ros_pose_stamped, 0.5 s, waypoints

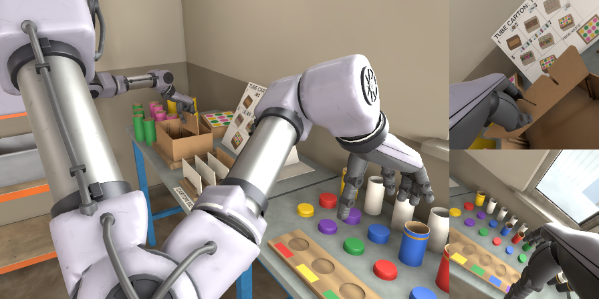R 440 -380 1078, 0 0 -100, 100 0 0, 96, tips 15 -12 123, 26 105 124, 5 106 125, -16 106 122, -40 102 103. L 509 627 913, 6 7 -100, -100 4 -5, 0, tips 15 -36 125, 21 -49 124, 5 -50 123, -12 -44 55, -28 -40 51. Base. Camera 36 -684 1374, 41 82 -40, 89 -46 -4
right_pose: {position: {x: 0.4397, y: -0.3803, z: 1.0776}, orientation: {x: 0.707, y: 0.707, z: 0.000, w: 0.001}}
right_gripper: {position: 0.0960}
right_thumb: {thumb_x: 0.0150, thumb_y: -0.0120, thumb_z: 0.1231}
right_index: {index_x: 0.0259, index_y: 0.1055, index_z: 0.1244}
right_middle: {middle_x: 0.0050, middle_y: 0.1063, middle_z: 0.1253}
right_ring: {ring_x: -0.0161, ring_y: 0.1062, ring_z: 0.1217}
right_little: {little_x: -0.0397, little_y: 0.1021, little_z: 0.1032}
left_pose: {position: {x: 0.5087, y: 0.6269, z: 0.9131}, orientation: {x: -0.694, y: 0.719, z: 0.007, w: 0.046}}
left_gripper: {position: 0.0000}
left_thumb: {thumb_x: 0.0149, thumb_y: -0.0356, thumb_z: 0.1248}
left_index: {index_x: 0.0206, index_y: -0.0494, index_z: 0.1238}
left_middle: {middle_x: 0.0050, middle_y: -0.0496, middle_z: 0.1228}
left_ring: {ring_x: -0.0119, ring_y: -0.0439, ring_z: 0.0555}
left_little: {little_x: -0.0277, little_y: -0.0402, little_z: 0.0510}
base: {forward: 0.0000, left: 0.0000, turn_left: 0.000}

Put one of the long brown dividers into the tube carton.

right_pose: {position: {x: 0.4397, y: -0.3803, z: 1.0766}, orientation: {x: 0.707, y: 0.707, z: 0.000, w: 0.001}}
right_thumb: {thumb_x: 0.0150, thumb_y: -0.0119, thumb_z: 0.1231}
right_index: {index_x: 0.0259, index_y: 0.1054, index_z: 0.1244}
right_middle: {middle_x: 0.0050, middle_y: 0.1062, middle_z: 0.1253}
right_ring: {ring_x: -0.0161, ring_y: 0.1062, ring_z: 0.1218}
right_little: {little_x: -0.0397, little_y: 0.1020, little_z: 0.1032}
left_pose: {position: {x: 0.5093, y: 0.6258, z: 0.9171}, orientation: {x: -0.695, y: 0.717, z: 0.009, w: 0.051}}
left_gripper: {position: 0.0004}
left_thumb: {thumb_x: 0.0168, thumb_y: -0.0504, thumb_z: 0.1199}
left_index: {index_x: 0.0206, index_y: -0.0441, index_z: 0.1216}
left_middle: {middle_x: 0.0050, middle_y: -0.0472, middle_z: 0.1216}
left_ring: {ring_x: -0.0117, ring_y: -0.0429, ring_z: 0.0560}
left_little: {little_x: -0.0276, little_y: -0.0403, little_z: 0.0510}
base: {forward: -0.0001, left: 0.0001, turn_left: 0.000}
